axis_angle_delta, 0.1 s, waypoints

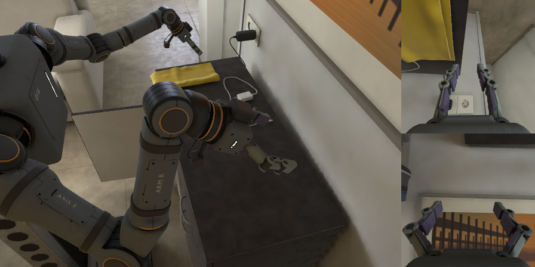R 598 -297 1265, 85 0 -53, -1 100 -1, 106. L 619 600 936, 56 10 -82, -20 98 -1, 41. Camera 388 -619 1671, 13 67 -73, 98 -21 -1

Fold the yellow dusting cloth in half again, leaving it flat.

right position: 0.0 -0.1 0.0
left position: 1.4 0.7 -0.4; rotation: 0.16 -0.22 -0.96 4.6
